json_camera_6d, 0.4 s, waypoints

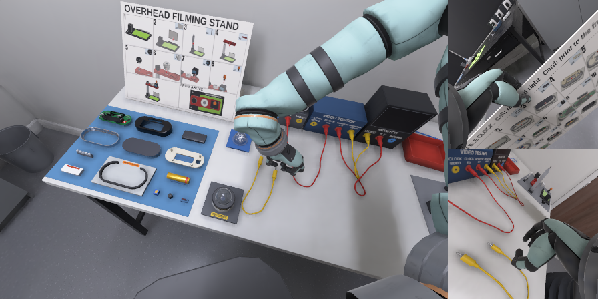R 144 49 500, -5 50 87, 93 33 -14, 11, tips 14 23 91, 14 56 92, 5 36 62. L -585 655 184, -3 57 82, 97 -18 16, 0, tips 12 -38 104, 15 -47 104, 2 -47 105. Base. Head -14 46. Camera 1316, 4 -57 -82
{"right": {"position": [0.144, 0.049, 0.500], "rotation": [0.354, -0.803, 0.479, 0.934, 0.330, -0.137], "gripper": 0.011, "thumb": [0.014, 0.023, 0.091], "index": [0.014, 0.056, 0.092], "middle": [0.005, 0.036, 0.062]}, "left": {"position": [-0.585, 0.655, 0.184], "rotation": [-0.239, -0.800, 0.550, 0.971, -0.180, 0.160], "gripper": 0.000, "thumb": [0.012, -0.038, 0.104], "index": [0.015, -0.047, 0.104], "middle": [0.002, -0.047, 0.105]}, "base": [0.000, 0.000, 0.000], "head": [-0.250, 0.798]}

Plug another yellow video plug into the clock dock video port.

{"right": {"position": [0.150, 0.034, 0.503], "rotation": [0.298, -0.858, 0.418, 0.955, 0.265, -0.136], "gripper": 0.012, "thumb": [0.014, 0.023, 0.091], "index": [0.014, 0.056, 0.091], "middle": [0.005, 0.036, 0.062]}, "left": {"position": [-0.585, 0.653, 0.183], "rotation": [-0.239, -0.801, 0.549, 0.971, -0.178, 0.162], "gripper": 0.000, "thumb": [0.015, -0.064, 0.089], "index": [0.017, -0.029, 0.095], "middle": [0.003, -0.038, 0.100]}, "base": [0.000, 0.000, 0.000], "head": [-0.249, 0.798]}
